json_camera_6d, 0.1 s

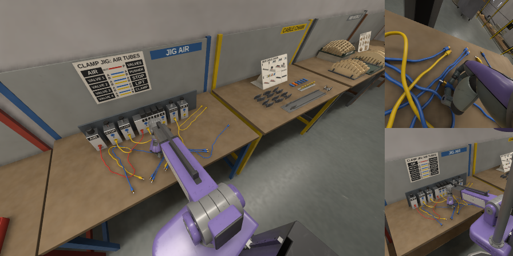R -218 179 980, 8 59 80, -9 81 -58, 0, tips 18 35 105, 19 57 103, 7 33 78, -8 29 70, -16 30 61. Base. Camera 838, 0 -68 -73
{"arm": {"position": [-0.218, 0.179, 0.980], "rotation": [0.993, 0.021, -0.117, -0.086, 0.807, -0.584], "gripper": 0.000, "thumb": [0.018, 0.035, 0.105], "index": [0.019, 0.057, 0.103], "middle": [0.007, 0.033, 0.078], "ring": [-0.008, 0.029, 0.070], "little": [-0.016, 0.030, 0.061]}, "base": [0.000, 0.000, 0.000]}

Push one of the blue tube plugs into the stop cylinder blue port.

{"arm": {"position": [-0.222, 0.160, 0.958], "rotation": [0.984, 0.071, -0.165, -0.155, 0.801, -0.579], "gripper": 0.001, "thumb": [0.020, 0.053, 0.093], "index": [0.022, 0.042, 0.093], "middle": [0.007, 0.032, 0.074], "ring": [-0.008, 0.028, 0.067], "little": [-0.016, 0.030, 0.059]}, "base": [0.000, 0.000, 0.000]}
